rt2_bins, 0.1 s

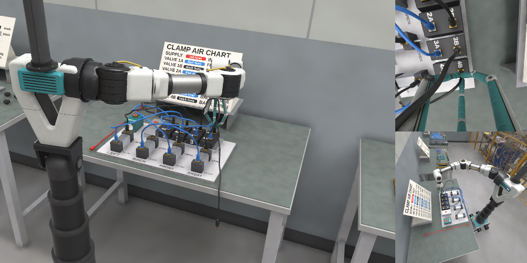R 583 -460 948, 0 0 -100, 66 -75 -1, 2, tips 0 -7 200, 5 2 198, -8 7 200. Base. Camera -1025 -635 1803, 86 14 -48, 18 -98 5

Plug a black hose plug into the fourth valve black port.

0 127 128 127 128 128 128 254 128 128 128 128 128 128 128 128 128 128 128 128
